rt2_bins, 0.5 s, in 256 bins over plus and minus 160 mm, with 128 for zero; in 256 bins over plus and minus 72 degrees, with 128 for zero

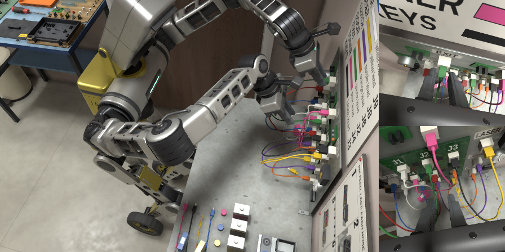R 536 -8 222, 57 4 -82, 7 -100 0, 23. L 599 107 276, 58 4 -81, 7 -100 0, 22. Base. Camera 491 -594 939, -25 53 -81, 94 32 -8

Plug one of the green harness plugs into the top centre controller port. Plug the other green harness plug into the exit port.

0 116 124 131 128 128 128 203 104 126 142 128 128 128 203 128 128 128
